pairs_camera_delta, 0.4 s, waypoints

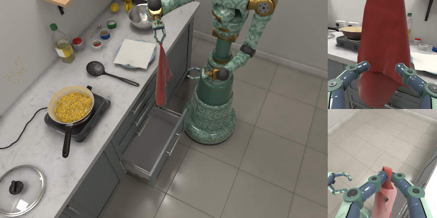R -12 -311 1247, 18 98 9, -98 18 -8, 0, tips 0 0 97, 0 7 99. L 131 -187 1401, -100 -5 8, 9 -84 53, 26, tips 0 19 97, 0 -18 97. Camera 2193, -3 -54 -84

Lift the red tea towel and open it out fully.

R: position x=-1 y=+0 z=+0 thumb thumb_x=+0 thumb_y=+18 thumb_z=-12 index index_x=+0 index_y=-30 index_z=-21 | L: position x=-10 y=-47 z=-53 rotation rx=-0.3 ry=+2.2 rz=-4.7 grip=+10 thumb thumb_x=+0 thumb_y=+4 thumb_z=+0 index index_x=+0 index_y=-5 index_z=+0
